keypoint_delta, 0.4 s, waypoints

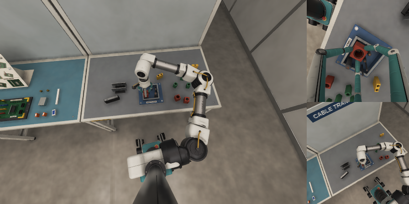R -62 832 400, 0 100 -3, -11 2 99, 39, tips 0 -23 199, 24 13 200, -25 13 199. Base. Camera 944, 0 93 36, 100 0 0

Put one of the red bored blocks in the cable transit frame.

R501521500497501516501500485t500501500i488498498m511498497
